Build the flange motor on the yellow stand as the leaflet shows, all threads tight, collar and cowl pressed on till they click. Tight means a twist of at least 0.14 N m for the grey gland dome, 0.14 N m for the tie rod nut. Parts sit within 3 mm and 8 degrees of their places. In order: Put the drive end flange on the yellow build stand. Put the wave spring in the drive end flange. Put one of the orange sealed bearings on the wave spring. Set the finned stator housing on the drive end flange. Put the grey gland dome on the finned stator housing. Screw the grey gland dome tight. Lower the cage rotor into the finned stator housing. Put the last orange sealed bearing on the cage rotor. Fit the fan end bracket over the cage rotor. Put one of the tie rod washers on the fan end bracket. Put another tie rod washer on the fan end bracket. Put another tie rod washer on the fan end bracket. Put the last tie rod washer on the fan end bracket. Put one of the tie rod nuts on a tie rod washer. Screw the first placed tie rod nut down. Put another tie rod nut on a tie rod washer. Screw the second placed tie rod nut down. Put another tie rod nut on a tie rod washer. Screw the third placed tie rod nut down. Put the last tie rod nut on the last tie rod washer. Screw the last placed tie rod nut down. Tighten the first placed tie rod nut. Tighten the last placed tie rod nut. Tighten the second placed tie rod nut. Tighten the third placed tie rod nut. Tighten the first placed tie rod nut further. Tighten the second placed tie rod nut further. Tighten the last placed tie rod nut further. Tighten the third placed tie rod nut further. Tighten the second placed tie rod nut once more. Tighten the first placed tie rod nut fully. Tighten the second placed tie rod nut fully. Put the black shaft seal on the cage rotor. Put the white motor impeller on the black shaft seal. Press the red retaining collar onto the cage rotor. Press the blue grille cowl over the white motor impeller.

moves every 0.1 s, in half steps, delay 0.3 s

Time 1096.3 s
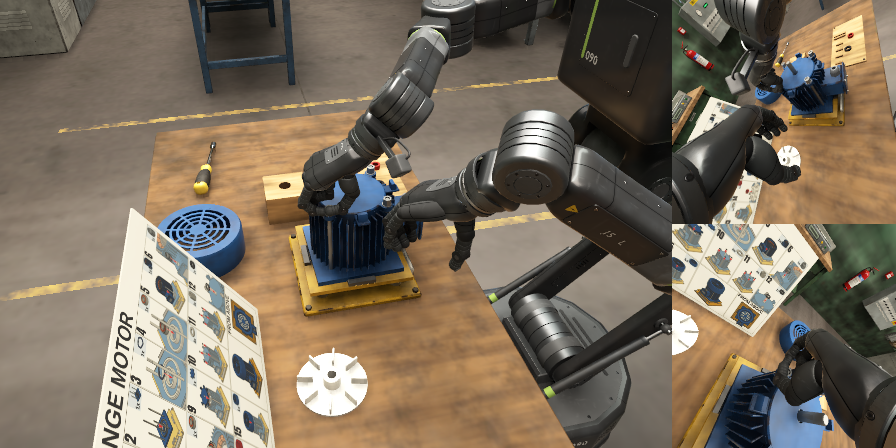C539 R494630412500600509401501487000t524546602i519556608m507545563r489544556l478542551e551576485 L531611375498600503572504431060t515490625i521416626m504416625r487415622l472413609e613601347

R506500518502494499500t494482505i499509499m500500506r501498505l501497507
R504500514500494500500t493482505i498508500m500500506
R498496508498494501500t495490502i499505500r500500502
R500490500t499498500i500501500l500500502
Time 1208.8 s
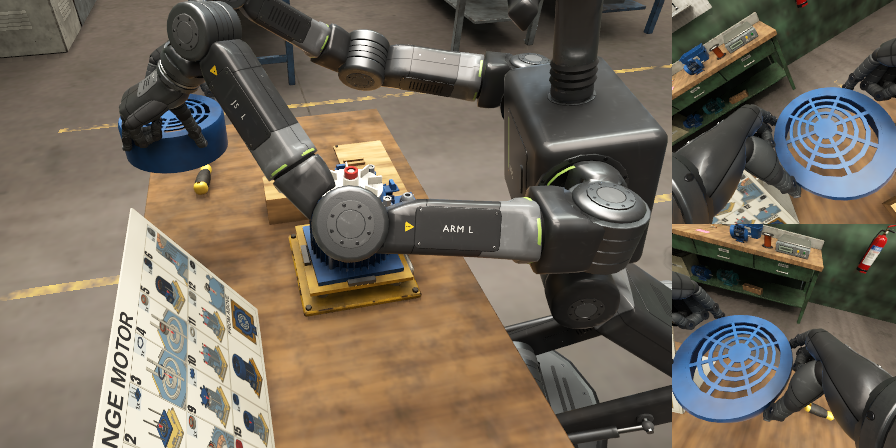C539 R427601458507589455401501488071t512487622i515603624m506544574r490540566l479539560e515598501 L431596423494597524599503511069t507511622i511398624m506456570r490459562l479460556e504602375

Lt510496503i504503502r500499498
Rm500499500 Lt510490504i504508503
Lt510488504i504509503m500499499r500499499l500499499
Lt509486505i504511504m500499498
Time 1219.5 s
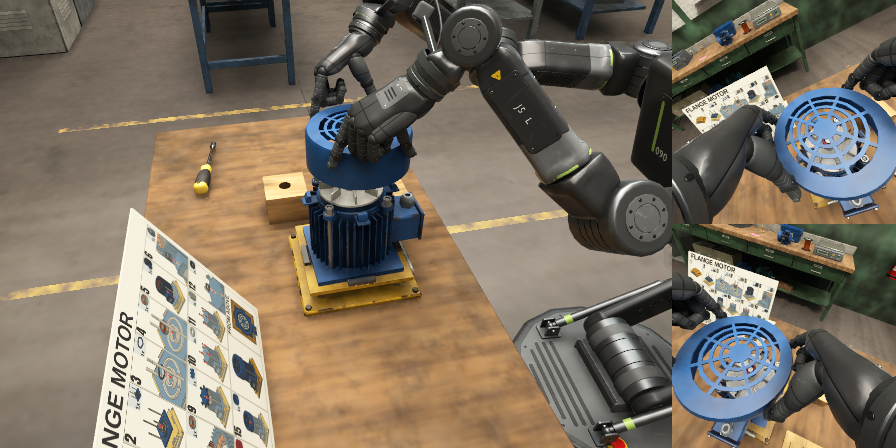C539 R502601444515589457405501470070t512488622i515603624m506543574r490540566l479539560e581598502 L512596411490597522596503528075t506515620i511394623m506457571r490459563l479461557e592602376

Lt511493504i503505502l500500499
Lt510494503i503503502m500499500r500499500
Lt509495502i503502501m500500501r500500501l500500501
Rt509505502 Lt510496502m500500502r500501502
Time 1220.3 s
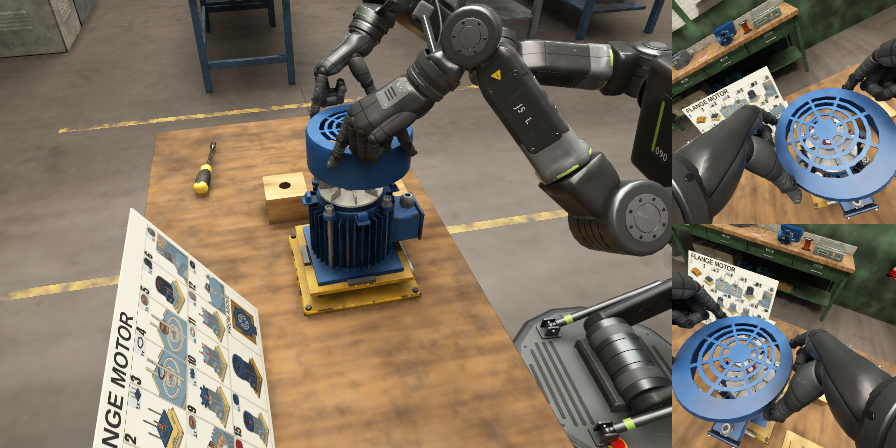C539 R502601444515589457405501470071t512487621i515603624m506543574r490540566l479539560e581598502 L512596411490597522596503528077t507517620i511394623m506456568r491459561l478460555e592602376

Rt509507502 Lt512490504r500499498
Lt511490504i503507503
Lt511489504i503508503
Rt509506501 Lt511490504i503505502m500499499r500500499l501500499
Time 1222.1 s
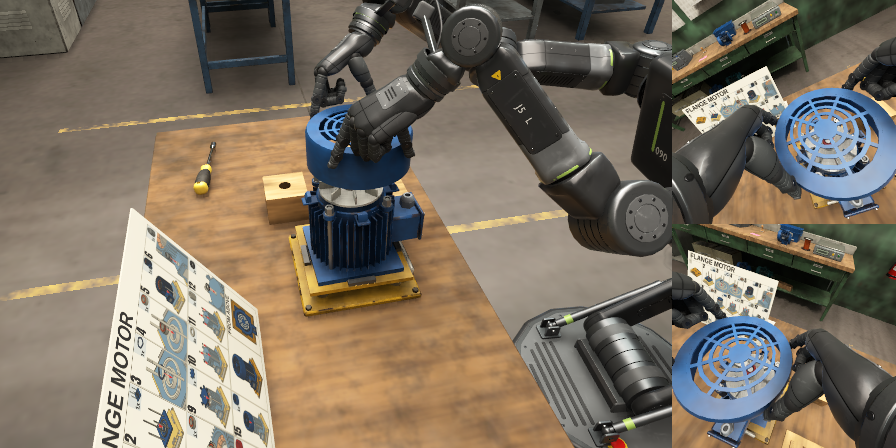C539 R502601444515589457405502470071t512487622i515603624m506543574r490540566l479539560e581598502 L512596411490597522596503528074t507514621i511395623m506456565r490458558l478459553e592602376

Lt512485505i503510503
Lt512487505i502508503l500499499
Lt512490504i502505502m500500499
Lt511493503i502503501m500500501
Li503505502r500500501l501501501
Lt512489504i503508503m500501502
Rt509506501 Lt511484505i503511504m500500501
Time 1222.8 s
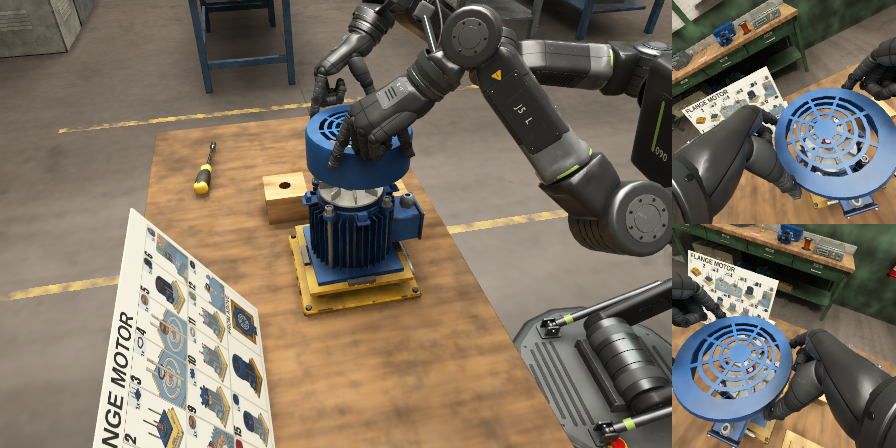C539 R502601444515589457405502470070t512488622i515603624m506543574r490540566l479539560e581598502 L512596411490597522596503527074t507513622i511394623m506455563r490457556l478458551e592602376

Lt511486505i503509503m500500499r500500499
Lt511490504i503505502l500499499
Lt511492503i503503501m500500499l500499500
Rt508505502 Lt510494503i503502501m500500501r500500501l500500501
Lt510495502m500501503r500501503l500501502
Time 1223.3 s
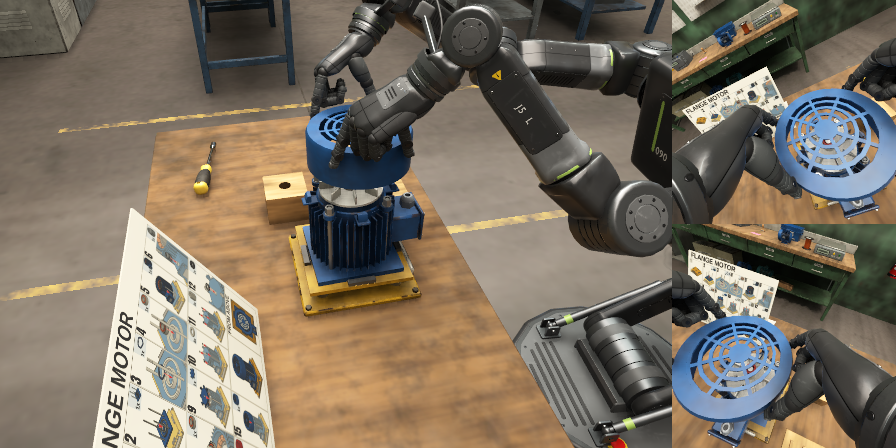C539 R502601444515589457405502470070t512489622i515604624m506543574r490540566l479539560e581598502 L512596411490597522596504527072t507513622i511396624m506455564r490458557l479459552e592602376

Lt510496502i504501501m500501504r500501503l500501503
Lt510496502m500501504r500501503
R510492485t509506501i506487503 Lt509497502m500500503r500501503l501501503
Li503501501m500500503r500501503
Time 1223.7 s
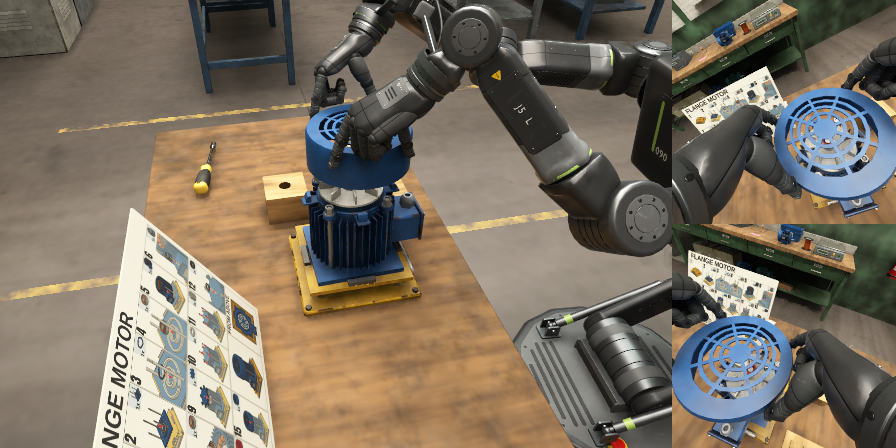C539 R502601444515589457405502470071t511487622i515603624m506543574r490540566l479539560e581598502 L512596411490597522596503527073t507513622i511396623m506456566r490458559l478459553e592602376

Ri505487503 Lt509497502l501501502
Rt508505501 Lm500500502r500500502
Li503502501m500500502l500500501
Rt507505501 Ll500500501
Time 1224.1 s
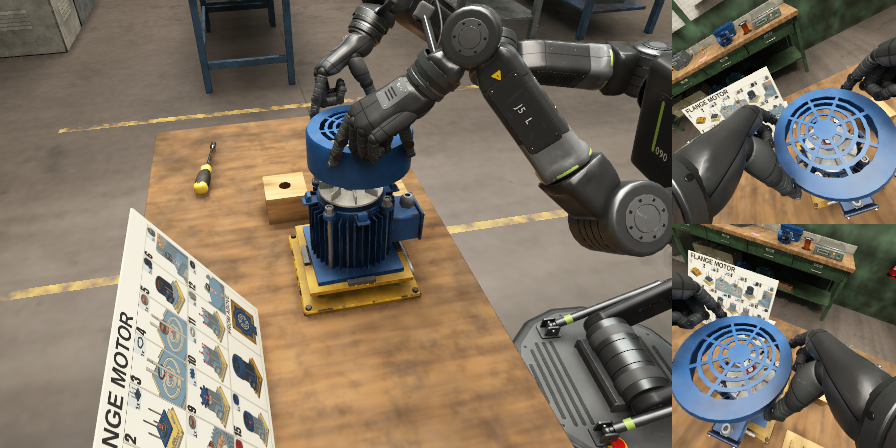C539 R502601444515589457405502470070t512488622i516603624m506543574r490540566l479539560e581598502 L512596411490597522596503528075t507514621i512393623m506456570r490460562l479461557e592602376

hold
Ri504486503 Lr500500501
hold
Rt508505502i503486504 Lt509497502m500500501
hold
Ll500500501
Rt509506502
hold
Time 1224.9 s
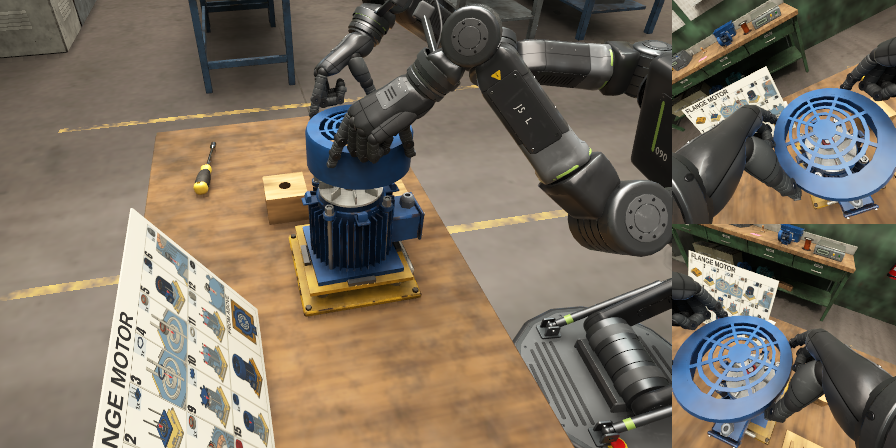C539 R502601444515589457405501470071t511488621i516603625m506543574r490540566l479539560e581598502 L512596411490597522596503527075t506515621i512393623m506456573r491459564l479461558e592602376

Ri503488503
Rt509507502
hold
hold
hold
hold
hold
hold
hold
Rt510506502
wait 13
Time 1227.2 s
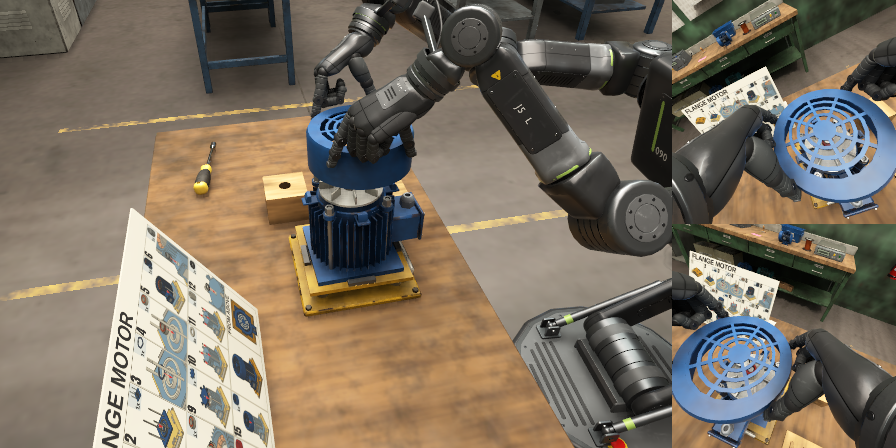C539 R502601444515589457405501470071t512487622i515601625m506543574r490540566l479539560e581598502 L512596411490597522596503527076t506515621i512393623m506456573r491459565l479461559e592602376

hold
hold
hold
Ri503487503
hold
hold
hold
hold
hold
Rt509506502
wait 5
Rt508507502i504488503
Rt508507501
hold
Rt508506501
hold
hold
R498504492498496501500t508506502 L494506517
R489516497 L487518521500498500500
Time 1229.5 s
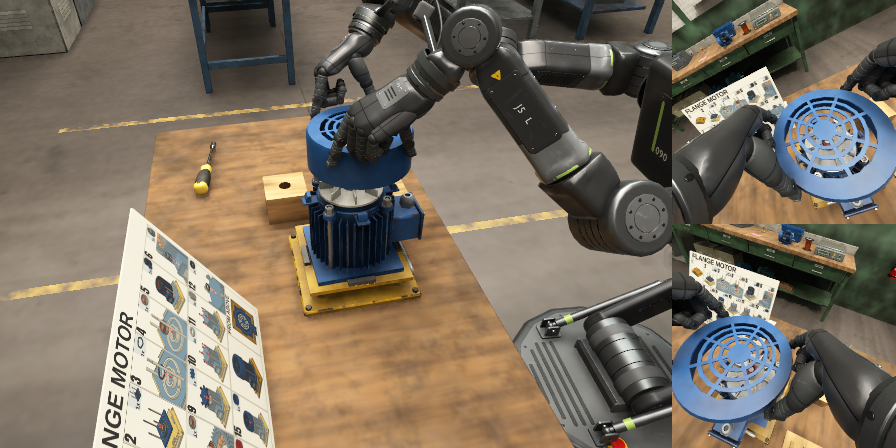C539 R502601444515589457405501470070t511488622i515603625m506543574r490540566l479539560e581598502 L512596411490597522596503527076t506515621i512393623m506456573r491459565l479461559e592602376

R492530498498496501500 L488532523
R499534494498496501500 L494538517
R506534490t508507502 L501540513
R508526486 L502536511
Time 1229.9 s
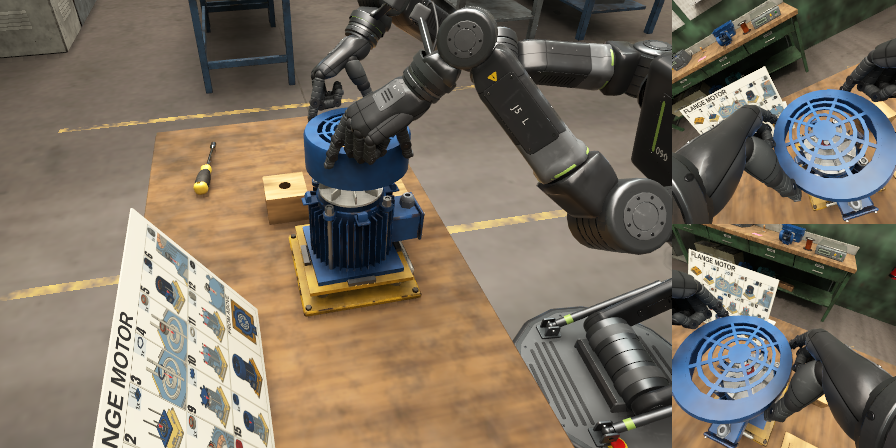C539 R500604444515589457405501469071t511487622i515602625m506543574r490540566l479539560e581598501 L510598412490597522596503528076t506515621i512393623m506456573r491459565l479461559e591602377

R508514486t508506501 L503522510
hold
hold
hold
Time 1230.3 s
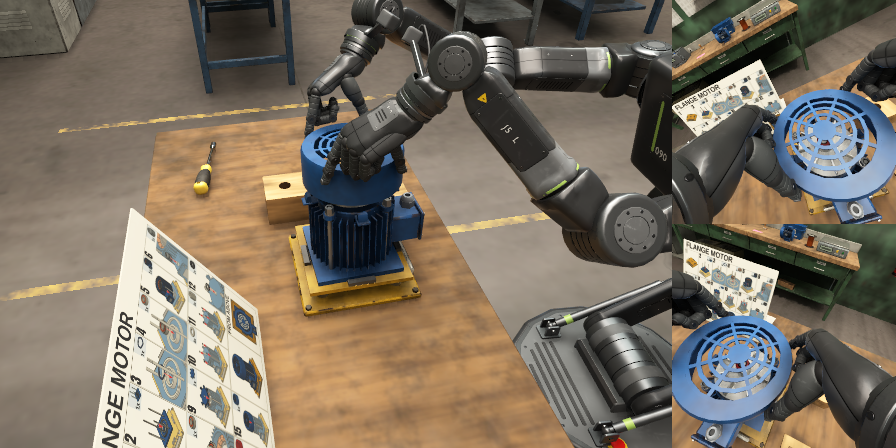C539 R499612445516589457405502468070t511488622i515602625m506543574r490540566l479539560e580604502 L509606413490597522596503528076t506515621i512393623m506456573r491459565l479461559e592608377

hold
hold
hold
Rt509505502
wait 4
Rt509507502
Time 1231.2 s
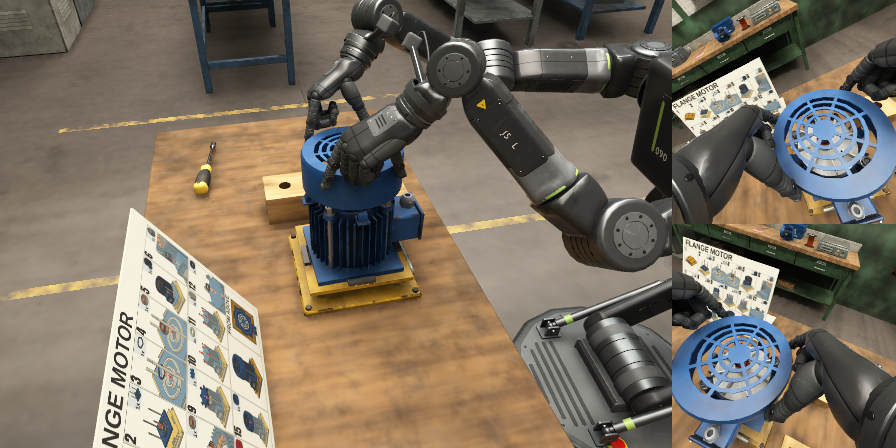C539 R499613445516589457405501468071t511487621i515602625m506543574r490540566l479539560e580604503 L509607413490597522596503528076t506515621i512393622m506456573r491459565l479461559e592609376

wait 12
Rt510506502
hold
hold
hold
hold
hold
hold
hold
hold
hold
hold
hold
Rt509506502
hold
Rt508506501
hold
hold
hold
Rt508506501
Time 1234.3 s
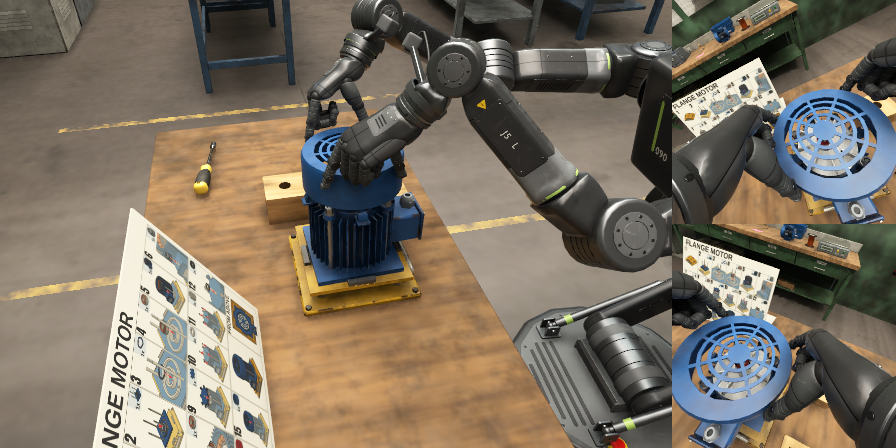C539 R499613445516589457405501468070t511488622i515602625m506543574r490540566l479539560e580604503 L509607413490597522596503528076t506515621i512393622m506456573r491459565l479461559e592609376

hold
hold
hold
Rt508505502
hold
hold
hold
Rt508507502
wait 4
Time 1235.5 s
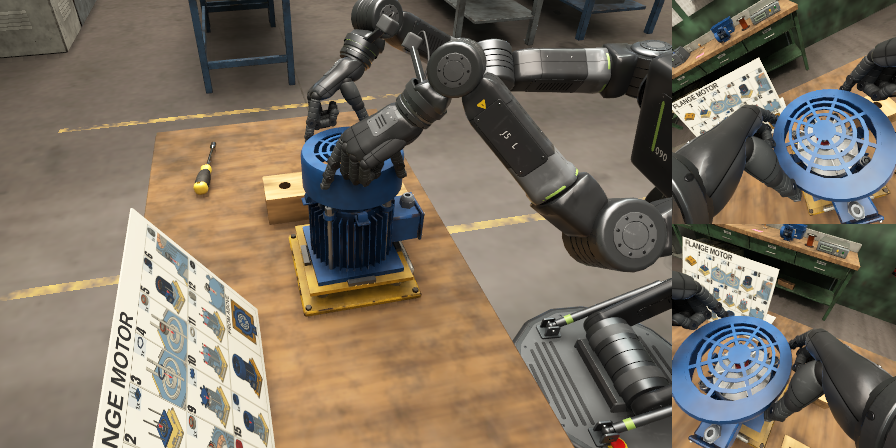C539 R499613445516589457405501468070t511487622i515602625m506543574r490540566l479539560e580604503 L509607413490597522596503528076t506515621i512393622m506456573r491459565l479461559e592609376

hold
hold
hold
Rt509506502
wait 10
Rt509506501
hold
hold
Rt508506502
hold
Rt508506502
hold
hold
hold
hold
hold
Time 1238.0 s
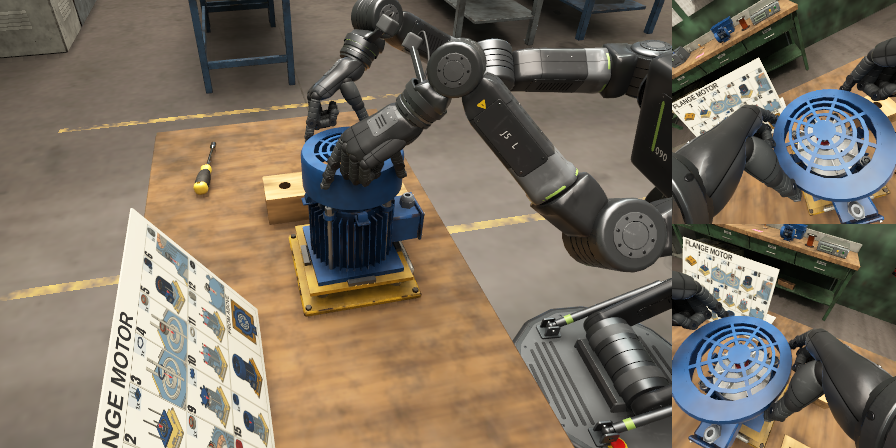C539 R499613445516589457405501468070t511487622i515602625m506543574r490540566l479539560e580604503 L509607413490597522596503528076t506515621i512393622m506456573r491459565l479461559e592609376

hold
Rt508506501
hold
hold
hold
hold
hold
hold
hold
hold
Ri503487503
hold
hold
hold
hold
hold
hold
hold
Rt509505502
hold
hold
hold
Rt509507502
hold
hold
hold
hold
hold
Ri504488503
hold
hold
hold
hold
hold
hold
hold
hold
Rt510506502
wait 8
Rt509506501
hold
hold
Rt508505501
Rt508506502
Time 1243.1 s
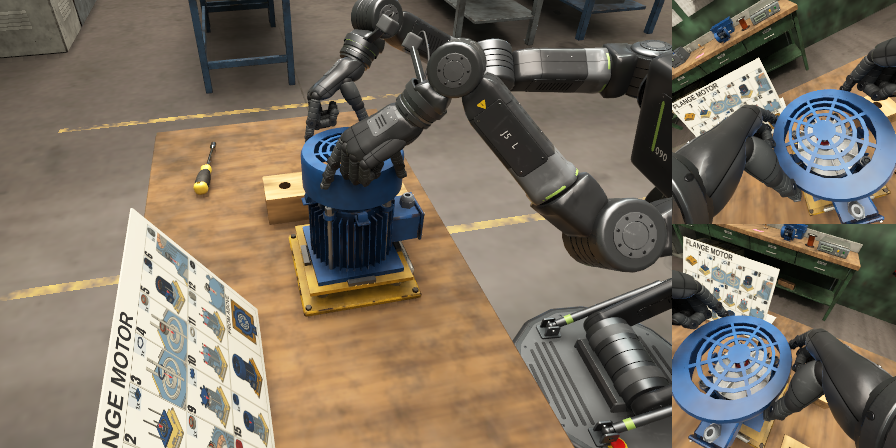C539 R499613445516589457405501468070t512488622i515602625m506543574r490540566l479539560e580604503 L509607413490597522596503528076t506516621i512392622m506456573r491459565l479461559e592609376

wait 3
Rt508506502
hold
Rt508506501
R508494486 L502500511
R507498484500500500500 L498506508503500501500
R506502483503500501500i503488503 L497512506504502500500
R506504483503500501500 L499516505
R509506483 L501518506503502501500
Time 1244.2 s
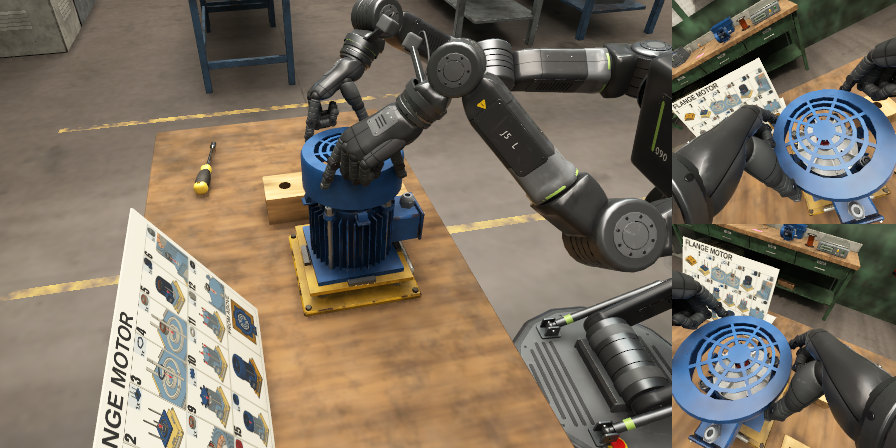C539 R499613445516589457405501468070t511488622i515602625m506543574r490540566l479539560e580604502 L509607413490597522596503528076t506516621i512392622m506456573r491459565l479461559e592609376

R510510485500500500500 L503518510502502499500
R509510488 L503516512
R508508486 L503514512
R508508486 L503514512
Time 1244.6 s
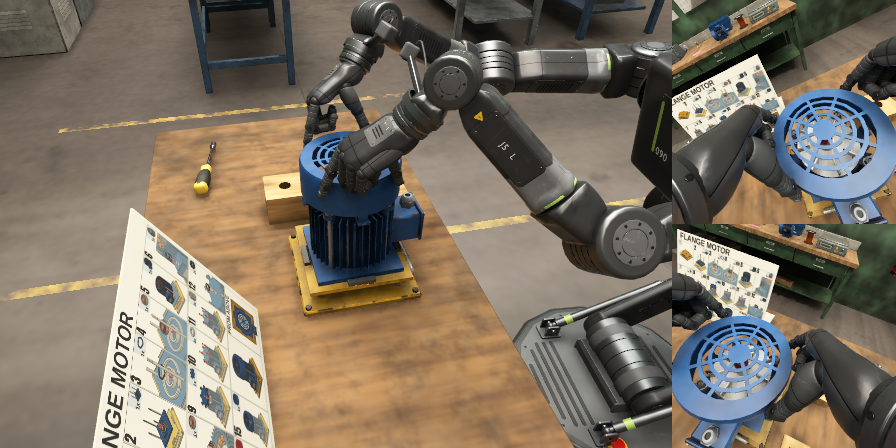C539 R499616445515590459405502469070t511488622i515603625m506543574r490540566l479539560e580606502 L508611412490596525596503528077t506516621i512392622m506456573r491459565l479461559e592613375

R508508486 L502514511
R507506489 L500512512
hold
L500510512
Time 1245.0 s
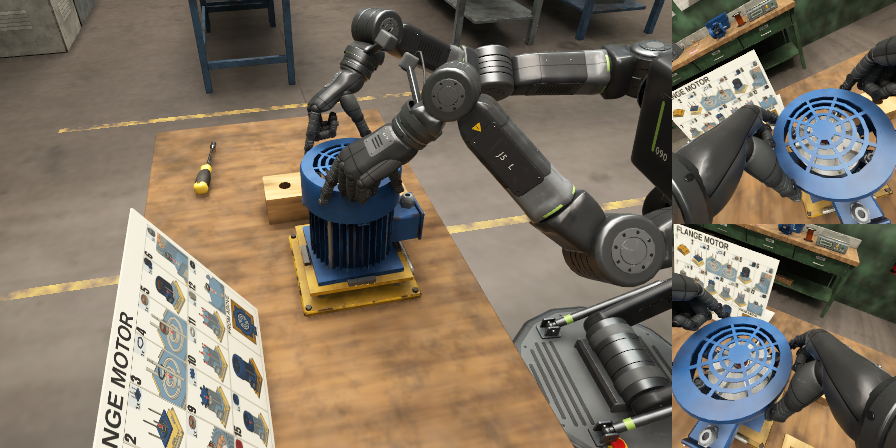C539 R499619445515590459405503470070t510488622i515602625m506543574r490540566l479539560e580608502 L508614412491596525596502527077t506516621i512392622m506456573r491459565l479461559e592615375

hold
hold
hold
Rt509505502
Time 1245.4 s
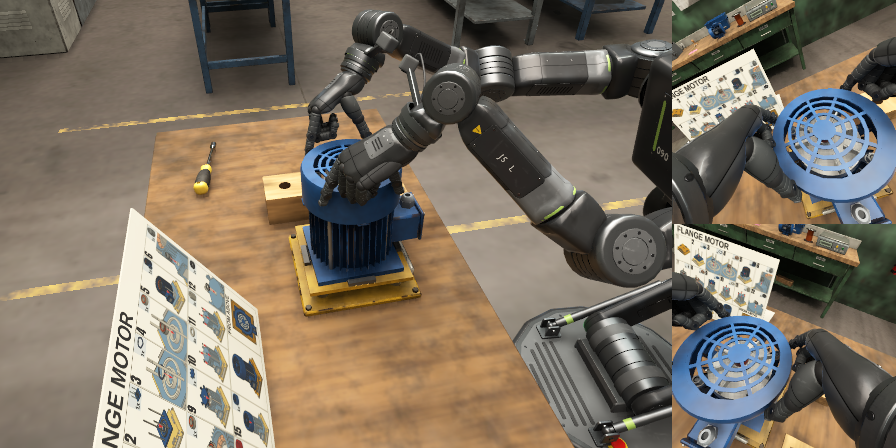C539 R499619445515590459405502470070t511488622i516602625m506543574r490540566l479539560e580608502 L508615412491596525596502527078t507517620i512392622m506456573r491459565l479461559e592615375

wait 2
R506498487 L502504511
R507494489 L502498511
R507490489 L502496511
R507488489 L503492512
Ri502488502
hold
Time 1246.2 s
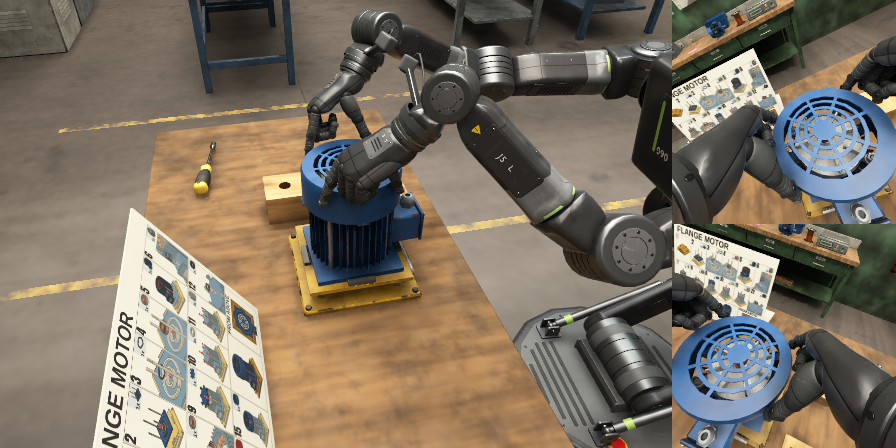C539 R499619445515590459405502469070t512487622i516602625m506543574r490540566l479539560e580608502 L508615412491596525596501527078t507517620i512392622m506456573r491459565l479461559e592614375

hold
hold
hold
hold
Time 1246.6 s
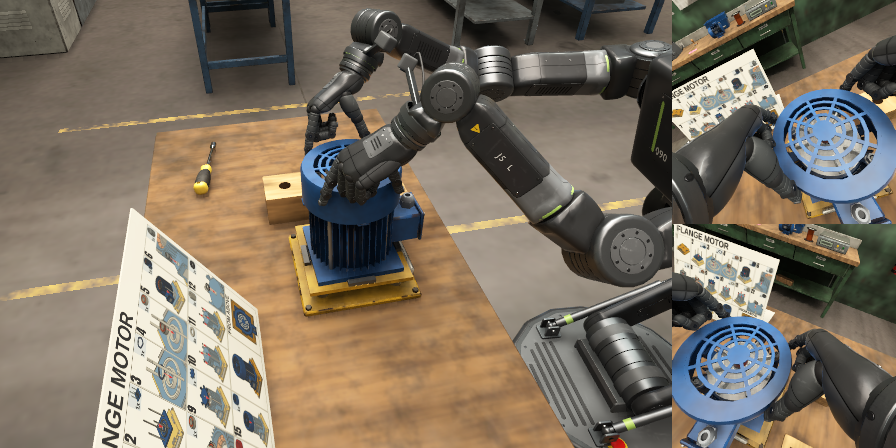C539 R498619445516590460405503469070t511487622i515601625m506543574r490540566l479539560e580607502 L508614412491596525596502527078t506517620i512393622m506456573r491459565l479461559e592614375

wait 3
R504488502 L507494496
R502488515 L511494482
R501486530t509505501 L517492469
R506488538 L526488462i501502501
R519482545t499500501i500497501 L547478454t501496501i501503501m500500501r500500501l500500501
R533472550t496498501i498510499 L567464452500500500500t500498501i501501501
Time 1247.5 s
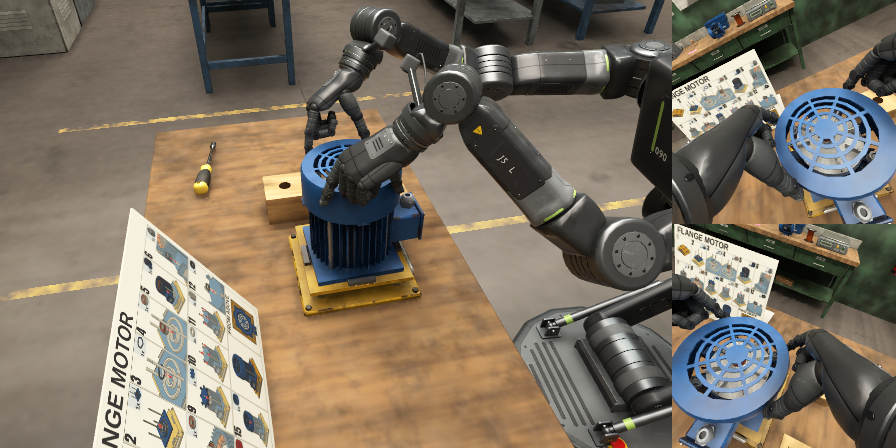C539 R498617447515590459405502469063t517491623i517594626m506543574r490540566l479539560e580607504 L509614410491596525596502527074t513514622i514394623m506456573r491459565l479461559e593615372

R551456561t496497500i498513497 L581452449t500499500
R565444573t497499499i498511497 L589442442e523492436
R567442577t498499500 L591444441e530476423
R561444573i500502500e515490563 L586446441e538462414
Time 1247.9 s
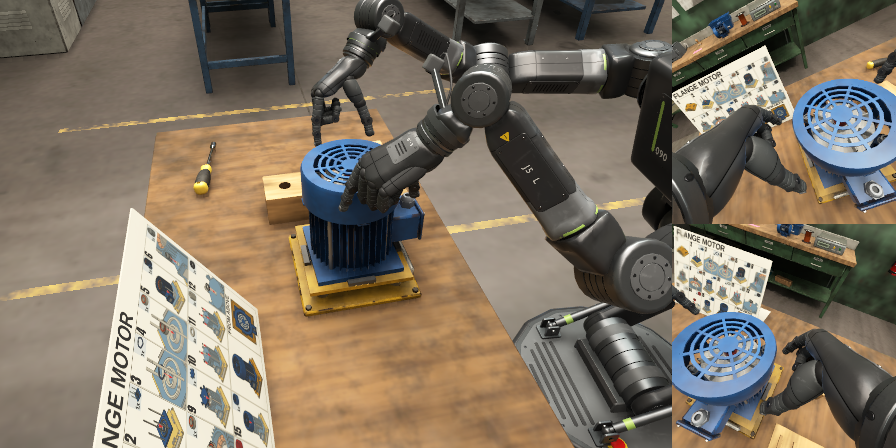C539 R501614455515590459405502469062t518491624i517592627m506543574r490540566l479539560e581609510 L517610402491596525596502527069t515510624i515397624m506456574r491459565l479461559e595618365

R545456555i500501500 L567458452e537460428
R531470538 L546468467e530466448
R515484519 L525484483
hold
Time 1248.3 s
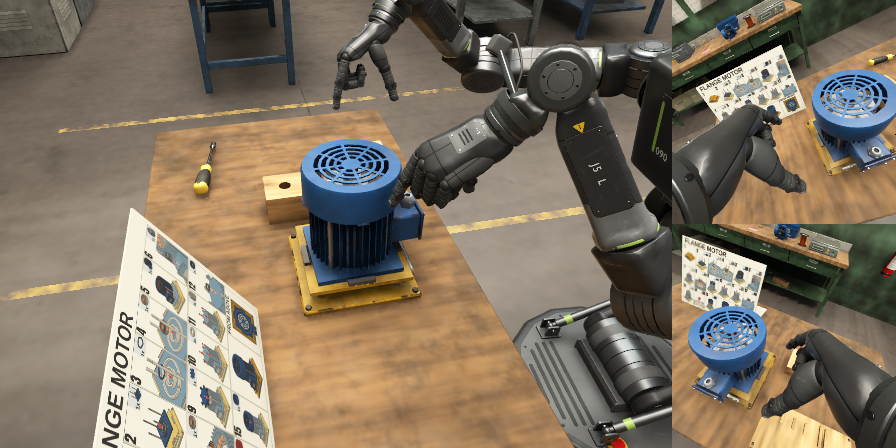C539 R515602471515590459405501470069t515489623i515604624m506543574r490540566l479539560e584610527 L537599389490596525596503527069t515510623i516396624m506456574r490459566l479461560e603612347

hold
hold
L503496501
hold
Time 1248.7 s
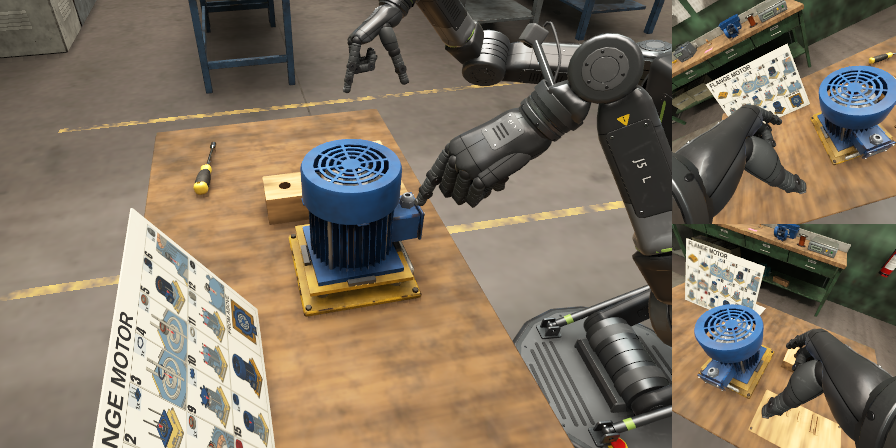C539 R517600475515590459405502469069t515489623i515604624m506543574r490540566l479539560e585609528 L541596386491596525596502527069t515510623i516396624m506456574r490459566l479461560e605610343

hold
hold
hold
hold
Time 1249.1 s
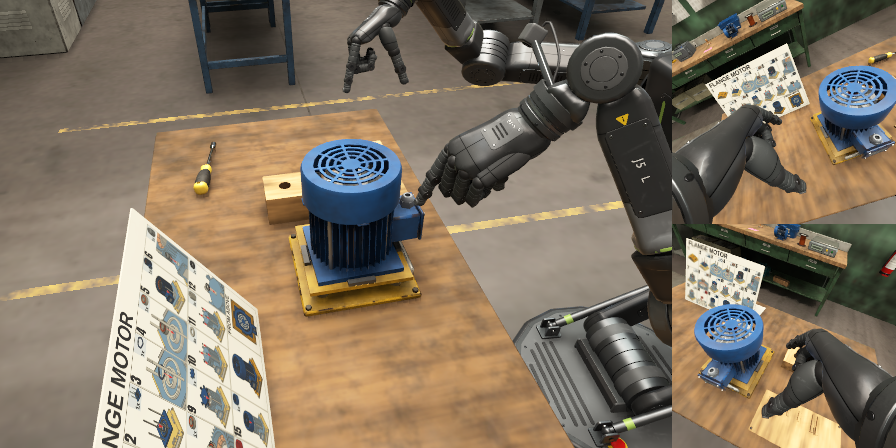C539 R517600475515590459405502469069t515489623i515604624m506543574r490540566l479539560e585609528 L541596386491596525596502527069t515510623i516396624m506456574r490459566l479461560e605610343

hold
hold
hold
hold
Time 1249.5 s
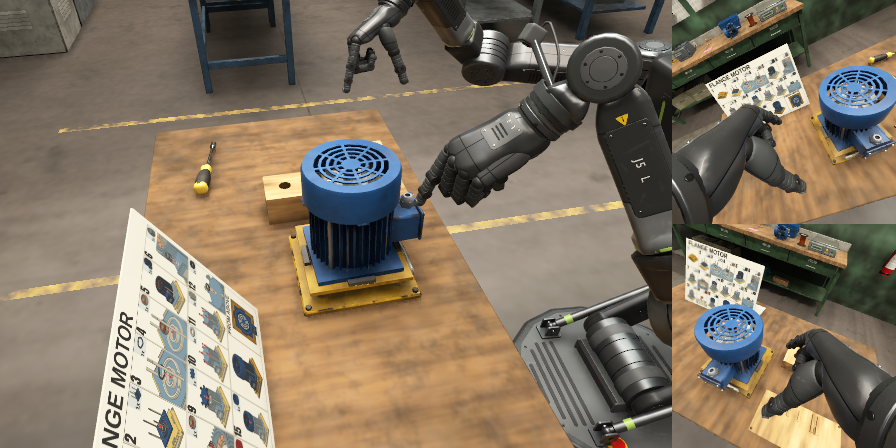C539 R517600475516590459405502469069t515489623i515604624m506543574r490540566l479539560e585609528 L541596386491596525596502527069t515510623i516396624m506456574r490459566l479461560e605610343

hold
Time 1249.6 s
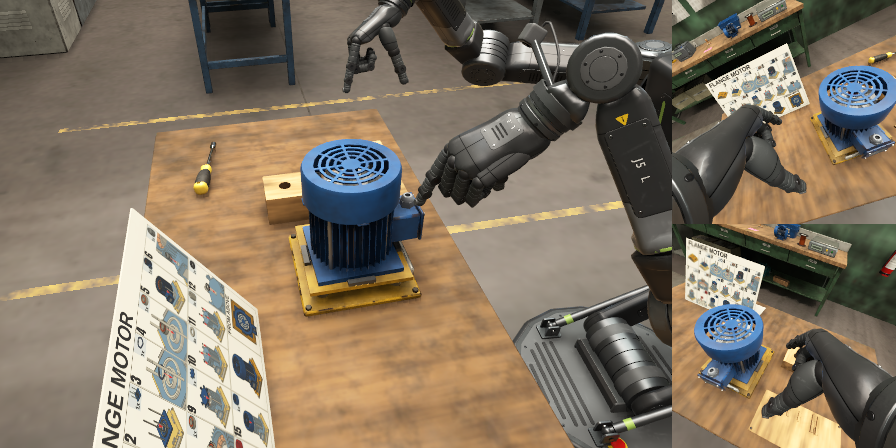C539 R517600475516590459405502469069t515489623i515604624m506543574r490540566l479539560e585609528 L541596386491596525596502527069t515510623i516396624m506456574r490459566l479461560e605610343

hold
hold
hold
hold
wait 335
done
